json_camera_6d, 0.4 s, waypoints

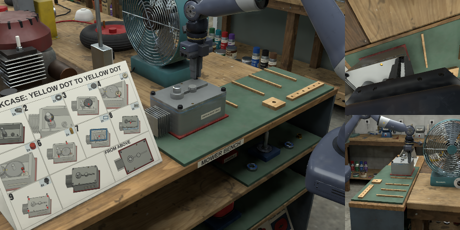R 81 -142 1367, 0 88 47, 76 -31 57, 12. Base. Camera 653, 0 -88 -48
{"arm": {"position": [0.081, -0.142, 1.367], "rotation": [-0.647, -0.358, 0.673, 0.762, -0.307, 0.569], "gripper": 0.012}, "base": [0.000, 0.000, 0.000]}

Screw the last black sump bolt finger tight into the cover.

{"arm": {"position": [0.081, -0.142, 1.366], "rotation": [-0.647, -0.357, 0.674, 0.763, -0.308, 0.569], "gripper": 0.027}, "base": [0.000, 0.000, 0.000]}
